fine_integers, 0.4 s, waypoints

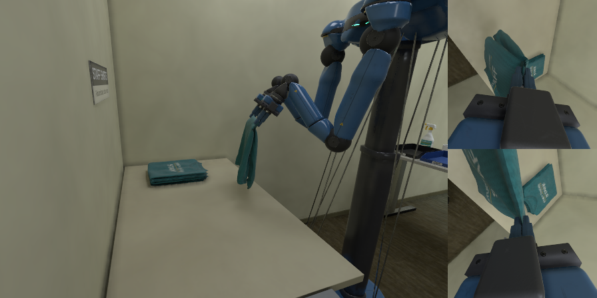R 469 -200 404, 58 5 -82, 81 6 58, 6. L 451 31 406, 57 4 -82, 82 7 58, 7. Base. Camera 512 1096 571, 8 -96 -27, -100 -9 3
46901,-19981,40440,18027,19521,6217,587,45089,3070,40569,17999,19548,6153,698,0,0,0

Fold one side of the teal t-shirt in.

46864,-20096,40453,18002,19532,6223,407,45047,2988,40605,17963,19575,6162,419,-1815,-8517,524
